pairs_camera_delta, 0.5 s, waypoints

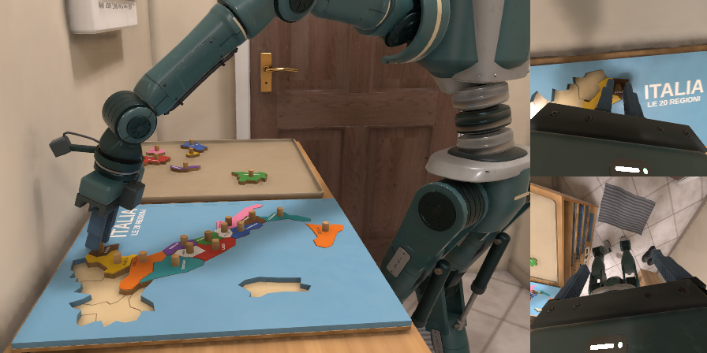R 370 -413 1364, 0 95 32, 81 -19 55, 110. L -262 96 762, -34 86 37, 22 -31 93, 18. Base. Camera 375, 0 -95 -32

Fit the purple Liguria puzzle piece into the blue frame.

R: position x=+0 y=+0 z=+0 | L: position x=+0 y=-26 z=-9 rotation rx=+0.0 ry=+0.0 rz=+0.0 grip=+10 | base forward=+0 left=+0 turn_left=+0.0
